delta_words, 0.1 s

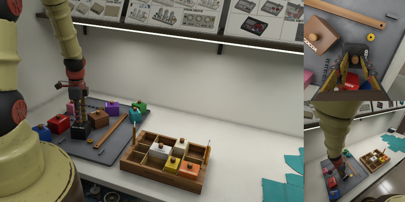R -298 596 956, 0 100 0, 2 0 -100, 34. Base. Camera 1545, 3 45 89, 100 -6 0

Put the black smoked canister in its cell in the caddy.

R right 0 close 34 B500500500
